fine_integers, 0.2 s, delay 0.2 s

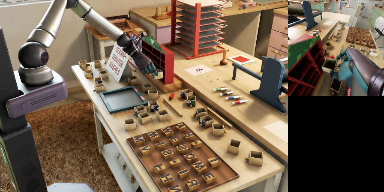R 644 -96 131, 50 -15 -85, -29 -96 0, 25, tips 15 19 124, 15 73 125, 6 45 63, -10 42 56, -22 41 51. Base. Camera -339 -1151 788, 57 66 -49, 75 -66 -3
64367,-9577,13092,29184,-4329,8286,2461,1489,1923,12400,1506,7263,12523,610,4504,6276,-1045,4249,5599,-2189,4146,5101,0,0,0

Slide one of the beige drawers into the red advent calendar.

64576,-9742,13084,29153,-4434,8283,940,1531,3302,12203,1641,5822,12212,611,4455,6303,-1066,4273,5564,-2148,4146,5109,-6,-3,0
